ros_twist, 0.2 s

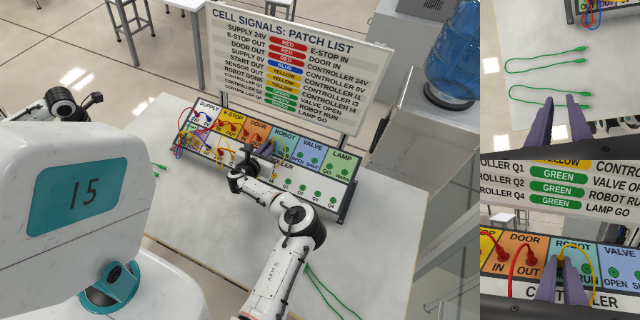R 732 -23 122, 95 0 -31, 0 -100 0, 11. L 393 412 185, 18 0 -98, 0 -100 0, 23. Base. Camera 15 -272 981, 55 29 -79, 47 -88 0

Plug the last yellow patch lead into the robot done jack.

right_twist: {linear: {x: -0.023, y: -0.001, z: 0.080}, angular: {x: 0.00, y: 0.00, z: 0.00}}
right_gripper: {position: 0.000}
left_twist: {linear: {x: 0.000, y: 0.000, z: 0.000}, angular: {x: 0.00, y: 0.00, z: 0.00}}
left_gripper: {position: 0.023}
cmd_vel: {linear: {x: 0.003, y: 0.001}, angular: {z: 0.00}}
